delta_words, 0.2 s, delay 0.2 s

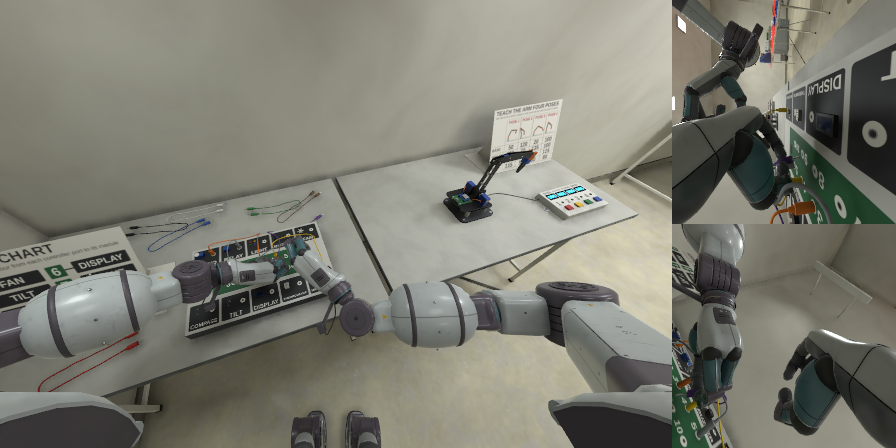R -105 549 365, -35 34 87, -54 -84 11, 5, tips 24 40 133, 27 77 136, 9 54 93. L -196 664 381, 25 58 77, -97 14 21, 0, tips 24 -44 133, 28 -69 135, 9 -55 79. Base. Head 0 51. Camera 740, 0 78 63, 100 0 0

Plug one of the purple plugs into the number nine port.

R right 0i500500500m500500499 L right 9 away 6 tipnear 1 tipright 6t501489495i501509495m500500500 B500500500 E500499
